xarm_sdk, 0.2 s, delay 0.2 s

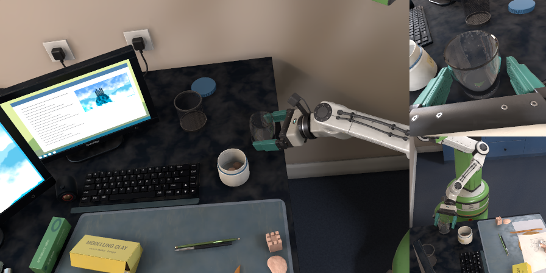R 600 347 38, 83 37 -42, 41 -91 1, 94. Camera 30 923 993, 55 -36 -75, -69 -71 -16
arm.set_servo_cartesian([600.4, 347.2, 37.6, 179.2, -65.0, 24.8])
arm.set_gripper_position(849)

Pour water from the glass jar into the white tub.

arm.set_servo_cartesian([595.9, 345.2, 39.2, 179.1, -65.1, 24.8])
